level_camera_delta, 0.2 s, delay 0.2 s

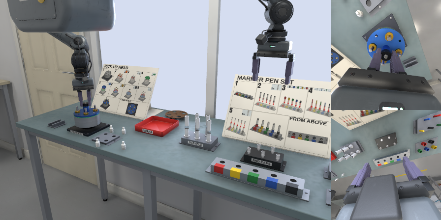R 350 180 842, 0 100 0, 79 0 -62, 94. L -399 361 1195, 0 100 0, -97 0 -26, 28. Base. Camera 496, -1 32 95, 100 2 0

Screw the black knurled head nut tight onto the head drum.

R500500500 L500498500500500500510 B500500500
